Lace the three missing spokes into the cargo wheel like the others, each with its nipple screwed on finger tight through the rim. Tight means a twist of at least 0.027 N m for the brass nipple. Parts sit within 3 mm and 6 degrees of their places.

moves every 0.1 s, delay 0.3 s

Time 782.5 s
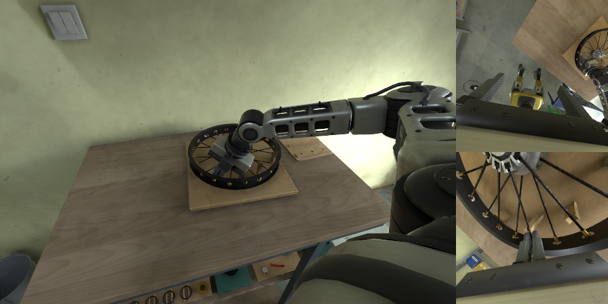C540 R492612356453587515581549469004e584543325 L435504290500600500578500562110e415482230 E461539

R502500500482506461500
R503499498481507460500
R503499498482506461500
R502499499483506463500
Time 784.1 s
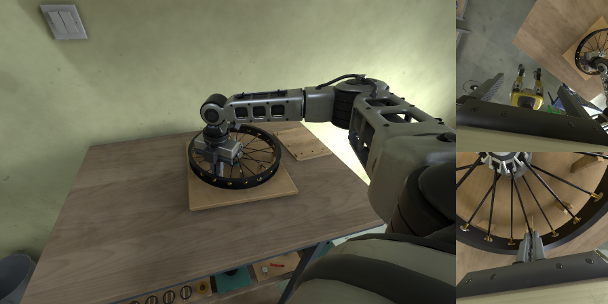C540 R493612356490600500590509458004e566543334 L435504290500600500578500562110e415482230 E461539

R500501500498500496508
R500501500490503477500e470500519
R501501499484506466500e448500528
R502500499482507460500e432501529
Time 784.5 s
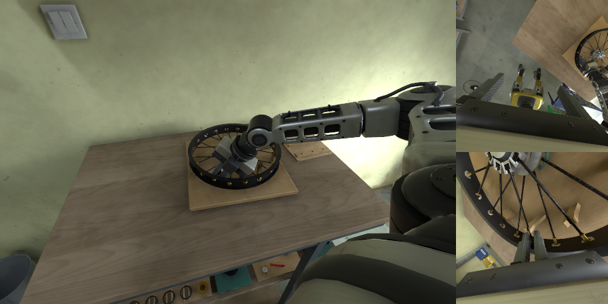C540 R493611356449584517579554471010e586543324 L435504290500600500578500562110e415482230 E461539

R502500498482506460500e425502523
R502499498482506462500e424502514
R502499499484506464500
R501499499486505468500
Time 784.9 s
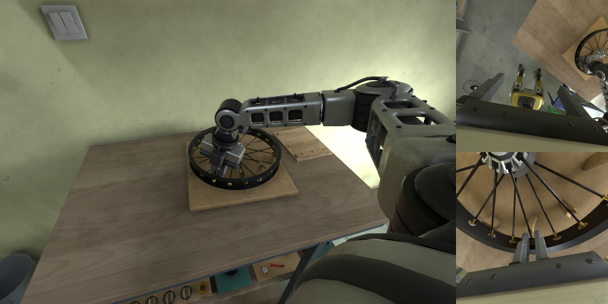C540 R493612356490599500590509458012e566543334 L435504290500600500578500562110e415482230 E461539

R501499499489504476488
R501500499498501495500
R500501500508497515500
R499503501514495529500
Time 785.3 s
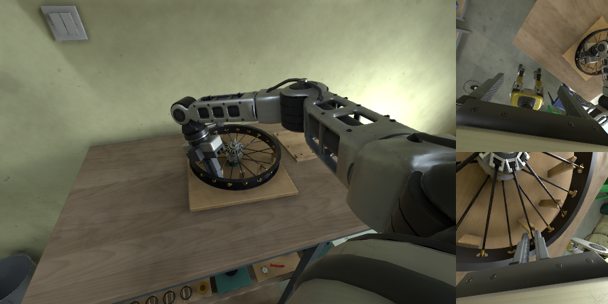C540 R494613355535591477579458456012e535546337 L435505290500600500578500562110e414482229 E461539

R498502502516495535500
R498502502517494537500
R498502502518494539500
R497501502518493540500
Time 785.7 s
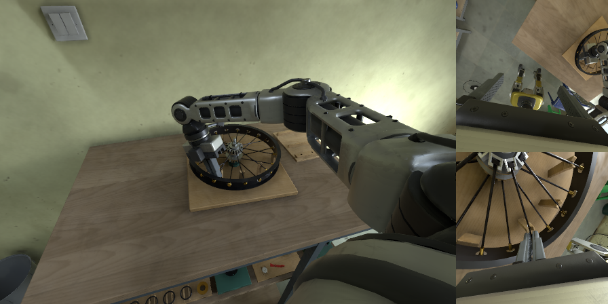C540 R494612355528594481583466455004e543545338 L435505290500600500578500562110e414483230 E461539

R497501501517494536500
R498500501514495530514
R500501501506497514508
R501501500497501492500
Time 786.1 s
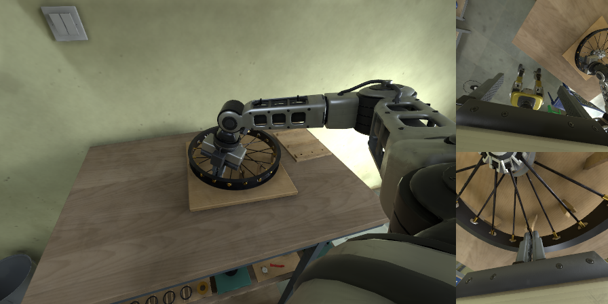C540 R493612356472596507588529463004e575544330 L435505290500600500578500562110e414483230 E461539

R500501500489504474500e464501522
R501501500483506464500e443500530
R502499500481507460500
R502499498482507460500
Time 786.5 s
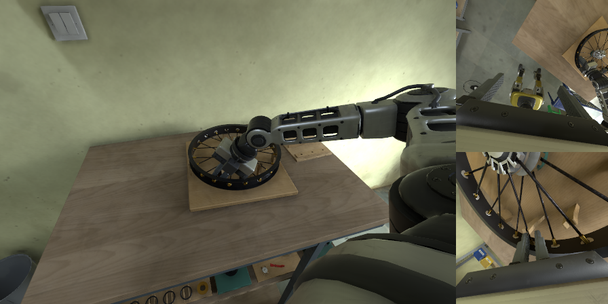C540 R493613356453587515582549470012e584544325 L435505290500600500578500562110e414482229 E461539

R502498498483506462500
R502498498484505465500
R501499499486505469500
R501499499489504476500
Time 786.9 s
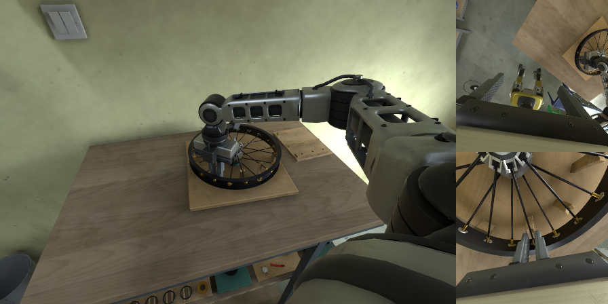C540 R493612356500600495590498457012e557544337 L435504290500600500578500562110e415482229 E461539

R501499499494502487500
R501500500
hold
hold
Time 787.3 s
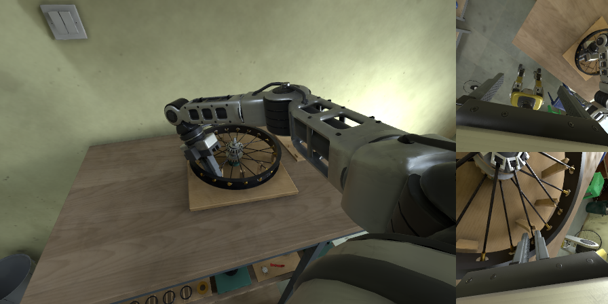C540 R494612355544585470573447457012e528547336 L435504290500600500578500562110e415482230 E461539

R499502501506498510488
R499502501511496522500e551488510
R498503502514495531500e566488507
R497503502515495534500e572492499
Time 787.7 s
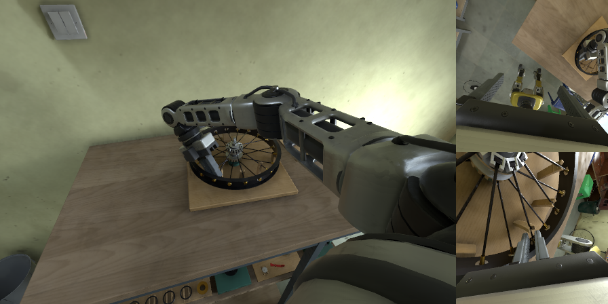C540 R494612355550580467568440458012e526548336 L435504290500600500578500562110e415482230 E461539

R497502502517495536500
R497502502518494539500
R497501501518493541500
R497500501517494537500
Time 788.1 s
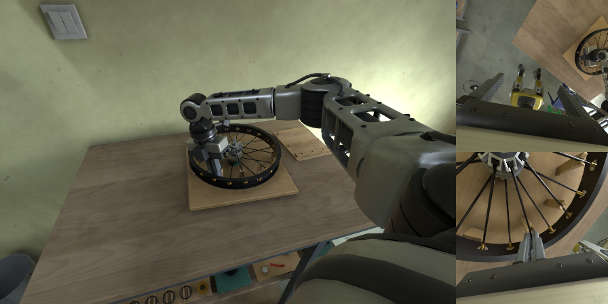C540 R494612355515598487587481455004e552543338 L435504290500600500578500562110e415482230 E461539

R498500501514495530514
R499500500506497513508
R501500500496501492500
R501501501488504475500
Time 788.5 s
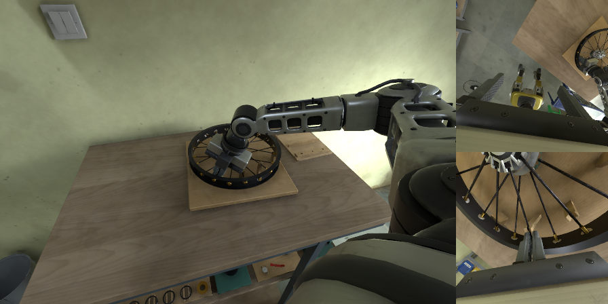C540 R493611356465593511586536465004e581543327 L435504290500600500578500562110e415482230 E461539

R502502500483506464500e443501529
R502500499481507459500e428499529
R502499499482507460500e424500522
R502500498483506462500
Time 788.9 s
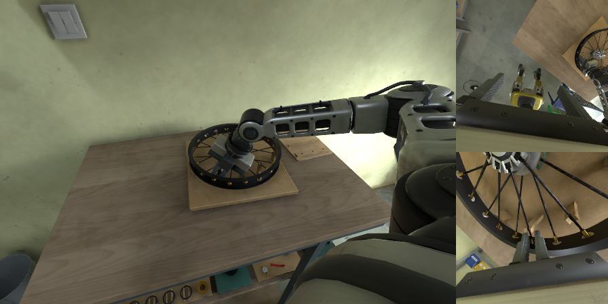C540 R493612356464593511586538466012e580543328 L435504290500600500578500562110e415482230 E461539

R502499498484505465500
R502498499486505469500
R501498499491503479488
R500500499500500499500
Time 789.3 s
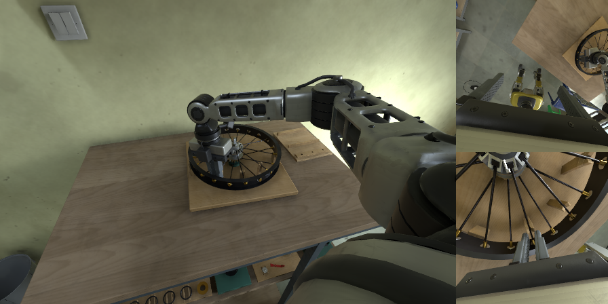C540 R494613355520597484586475455012e549545338 L435505290500600500578500562110e415482229 E461539

R501502500509497518500
R499503501514495530500
R499503502516494535500e575492497
R498502502517494537500e575494489
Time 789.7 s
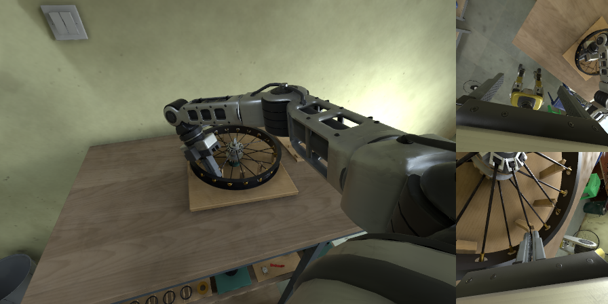C540 R494612355544585471573447457005e532547337 L435505290500600500578500562110e415482230 E461539

R498502502518494539500e574498480
R498501502519494540500e571498472
R498500501517494536500
R498500501513495528515
